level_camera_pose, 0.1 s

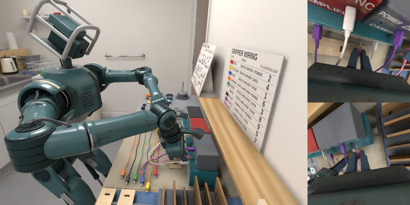R 101 394 500, 37 88 30, -10 35 -93, 11. L 88 456 602, 32 90 -30, -9 -29 -95, 11. Base. Camera 506, 0 36 93, 100 1 0
R525598375537588530490535407011 L522614401532590470491471405011 B500500500

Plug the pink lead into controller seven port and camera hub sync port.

R527598375537588530491535407000 L524614400532590470491471405000
